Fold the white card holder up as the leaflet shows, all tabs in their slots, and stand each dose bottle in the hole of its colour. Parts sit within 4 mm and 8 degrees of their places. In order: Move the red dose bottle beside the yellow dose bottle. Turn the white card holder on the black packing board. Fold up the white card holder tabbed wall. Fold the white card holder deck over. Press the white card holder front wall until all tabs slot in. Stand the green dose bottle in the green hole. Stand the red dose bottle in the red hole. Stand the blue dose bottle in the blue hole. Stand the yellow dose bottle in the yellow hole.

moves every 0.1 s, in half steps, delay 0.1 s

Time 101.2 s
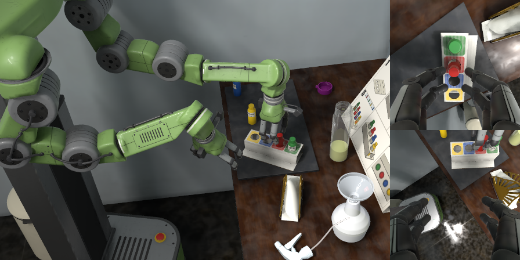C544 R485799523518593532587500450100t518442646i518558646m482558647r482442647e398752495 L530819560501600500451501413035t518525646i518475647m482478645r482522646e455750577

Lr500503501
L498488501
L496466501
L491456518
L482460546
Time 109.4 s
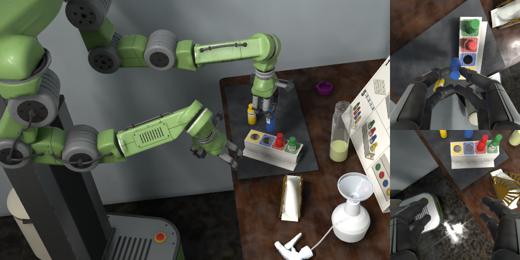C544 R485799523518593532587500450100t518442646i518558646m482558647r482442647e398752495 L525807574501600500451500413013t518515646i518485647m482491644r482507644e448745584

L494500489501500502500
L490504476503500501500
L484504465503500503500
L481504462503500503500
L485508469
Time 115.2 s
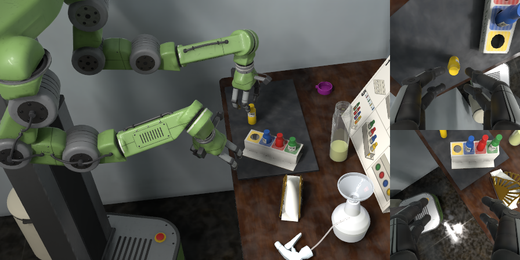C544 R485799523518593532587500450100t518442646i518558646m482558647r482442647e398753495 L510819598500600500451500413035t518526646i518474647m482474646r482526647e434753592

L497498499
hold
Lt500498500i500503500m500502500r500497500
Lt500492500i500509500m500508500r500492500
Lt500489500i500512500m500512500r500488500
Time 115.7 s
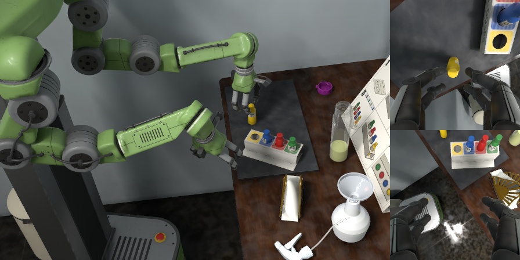C544 R485799523518593532587500450100t518442646i518558646m482558647r482442647e398753495 L510820598500600500451500413035t518525646i518475647m482474646r482525647e433754592

Lt500489500i500512500m500512500r500488500
Lt500499500i500503499m500502499r500498499
Lt500496498i500508497m500506497r500494497
Lt500492496i500514494m500510495r500489495
Lt500489495i500516493m500514494r500486494
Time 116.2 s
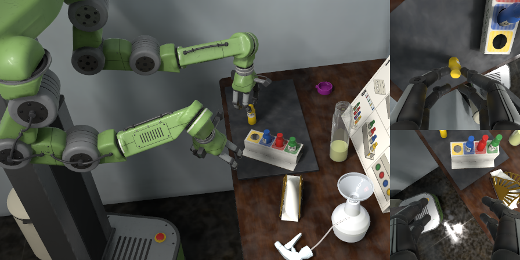C544 R485799523518593532587500450100t518442646i518558646m482558647r482442647e398753495 L510820598500600500451500413016t518517646i518485646m482485645r482514646e433754592

Lm500510496r500490496
Lt500489496i500515494m500507498r500494498
L498494501m500506498
L498478501
L498458501
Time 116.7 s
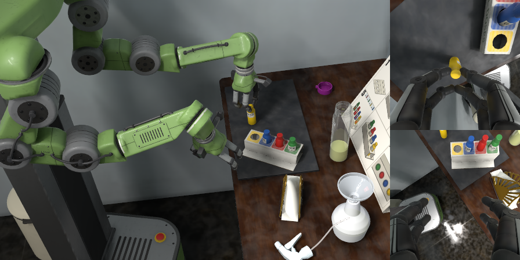C544 R485799523518593532587500450100t518442646i518558646m482558647r482442647e398753495 L510820598500600500451500413013t518515646i518486646m482494643r482506643e433754592

L501442489
L506436473e510484492
L517456444
L525482424500500500500
L521500425
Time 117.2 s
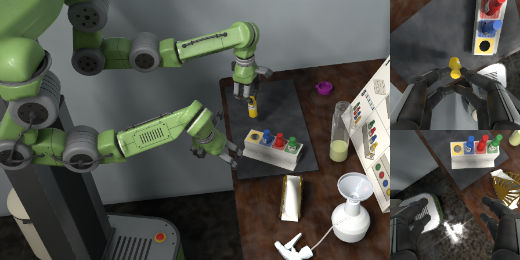C544 R485799523518593532587500450100t518442646i518558646m482558647r482442647e398753495 L512807592501600500451501413013t518515646i518486646m482494643r482506643e435750590

L513502445
L505500471
hold
hold
hold
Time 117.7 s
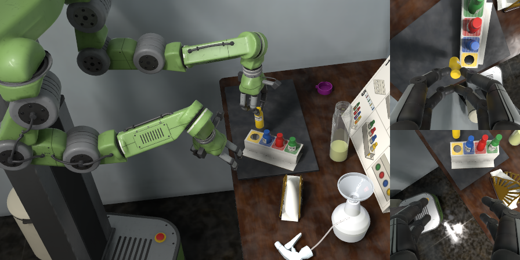C544 R485799523518593532587500450100t518442646i518558646m482558647r482442647e398753495 L515808580500600501451501413013t518515646i518486646m482494643r482506643e439748587

L493498485498500501500e501488496
L489498472497500503500e499486492
L482498460497500505500e500492487
L479496456498500507500
L483500463
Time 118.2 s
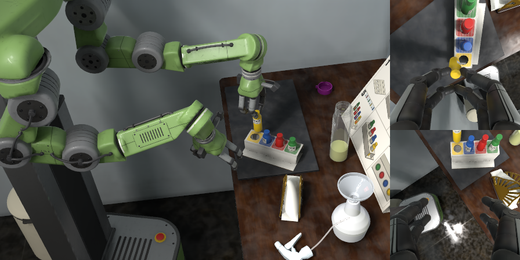C544 R485800523518593532587500450100t518442646i518558646m482558647r482442647e398752495 L513808575498600499451498413013t518515646i518486646m482494643r482506643e438746585

L490508476499500503500
L494512489
L497512497
L498510501
L496510501
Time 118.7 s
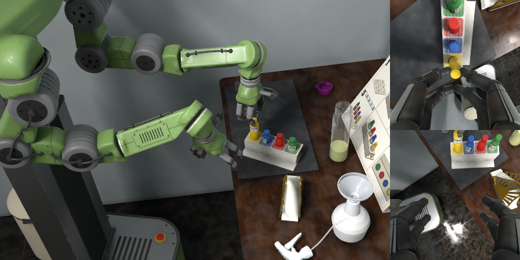C544 R485799523518593532587500450100t518442646i518558646m482558647r482442647e398752495 L511810570496600498451496413013t518515646i518486646m482494643r482506643e438747584

hold
L496506499
hold
L498506501501500502500
hold
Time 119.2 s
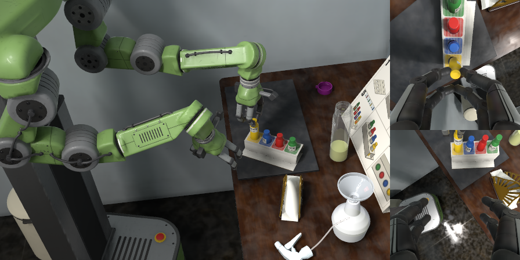C544 R485799523518593532587500450100t518442646i518558646m482558647r482442647e398752495 L511810569496600498451497413013t518515646i518486646m482494643r482506643e438747584

hold
L497492505
L499478511
L506480525
L513490538
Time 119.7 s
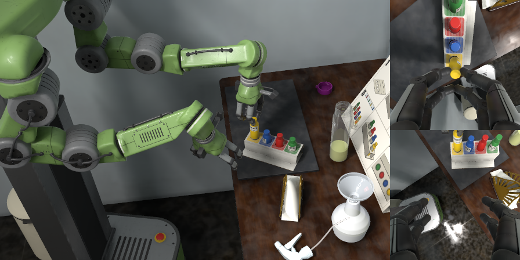C544 R485799523518593532587500450100t518442646i518558646m482558647r482442647e398752495 L511809571496600498451496413013t518515646i518486646m482494643r482506643e438746584

L513500544
L513498540
L508498523
hold
hold
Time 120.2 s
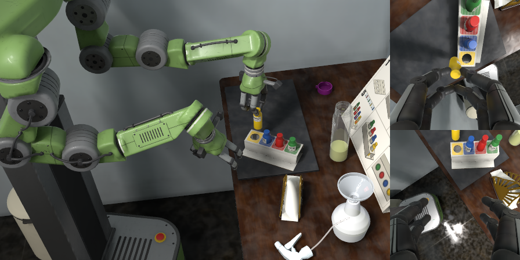C544 R485799523518593532587500450100t518442646i518558646m482558647r482442647e398752495 L515808580495600498451496413013t518515646i518486646m482494643r482506643e441745587

hold
hold
L491496480
L484496459
L480502452
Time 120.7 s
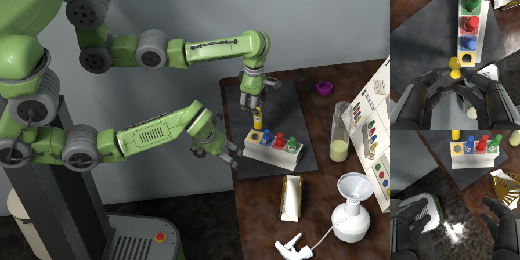C544 R485799523518593532587500450100t518442646i518558646m482558647r482442647e398752495 L514808578496600498451496413013t518515646i518486646m482494643r482506643e441745586

L483510461
L489512479
L493512492
L498512501
L501512502
